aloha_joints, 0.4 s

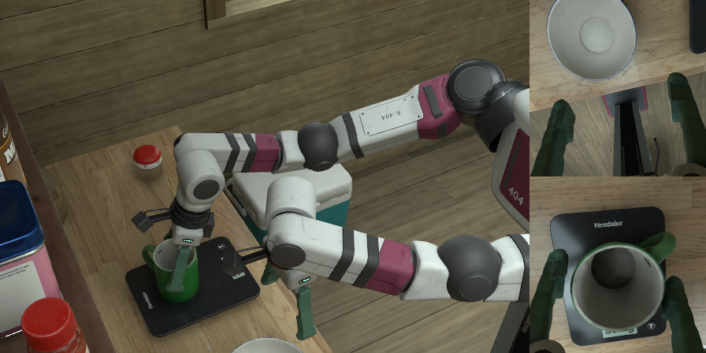R joints 55 33 50 -157 91 -166, 621 -322 1005, 27 -10 -96, -34 -94 0, 100. L joints 89 -8 27 -164 108 -149, 522 -81 1105, 0 0 -100, 0 -100 0, 100. Torso joints 824. Camera 848 470 1962, -34 -65 -68, -89 46 0
[1.560, -0.141, 0.468, -2.859, 1.887, -2.594, 1.00, 0.954, 0.570, 0.876, -2.746, 1.596, -2.898, 1.00, 0.824]

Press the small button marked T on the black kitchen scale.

[1.557, -0.142, 0.474, -2.861, 1.891, -2.593, 1.00, 0.948, 0.580, 0.916, -2.737, 1.630, -2.888, 1.00, 0.825]
